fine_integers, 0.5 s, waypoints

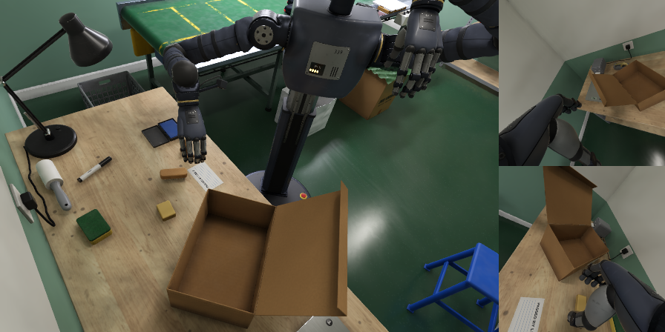R 464 -363 213, 0 0 -100, 92 40 0, 61, tips 15 9 124, 21 85 125, 4 85 125, -12 86 122, -28 88 109. L 437 86 541, 0 0 -100, -100 0 0, 96, tips 15 12 123, 21 -106 124, 4 -106 125, -13 -107 122, -28 -104 102. Camera 1073 -217 870, -66 2 -75, -12 99 13
46399,-36259,21256,17232,26265,40,6121,1478,870,12427,2104,8485,12533,408,8497,12541,-1241,8605,12171,-2773,8817,10941,43697,8580,54052,22205,-22209,1,9600,1503,1196,12310,2111,-10564,12424,399,-10617,12530,-1256,-10692,12153,-2815,-10435,10223

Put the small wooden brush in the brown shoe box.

42249,-45376,7528,18971,25077,37,6153,1485,849,12425,2101,8503,12533,411,8514,12544,-1238,8622,12171,-2762,8816,10941,43700,8592,54027,22215,-22214,-4,9600,1502,1195,12310,2112,-10563,12425,399,-10616,12531,-1257,-10692,12153,-2815,-10435,10223
